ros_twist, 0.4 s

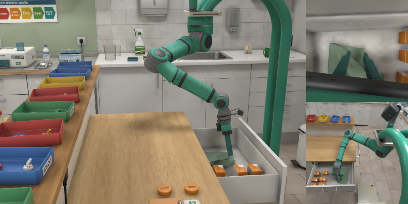R -16 461 733, -20 3 -98, 19 98 -1, 42. Camera 502 2066 1507, -7 -95 -29, -100 8 -1

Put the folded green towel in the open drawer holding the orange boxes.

twist: {linear: {x: -0.031, y: -0.007, z: -0.064}, angular: {x: 0.09, y: -0.01, z: -0.03}}
gripper: {position: 0.046}
